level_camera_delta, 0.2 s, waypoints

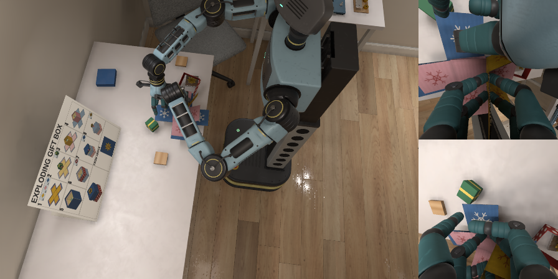R -177 1215 643, 4 97 -24, 12 24 96, 15, tips 19 -49 131, 19 -18 103, -19 9 131, -19 -10 131. L -89 1186 635, 9 94 33, 10 -34 93, 0, tips 18 5 128, 19 -6 129, -19 -5 131, -19 5 129. Base. Camera 2118, 2 93 37, 100 -2 0

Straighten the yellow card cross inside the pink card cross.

R511514490500500500500t500500500i500500500m500500500r500500499 L500501500500500500500t500481489i501525484m501535473r500464465 B500500500
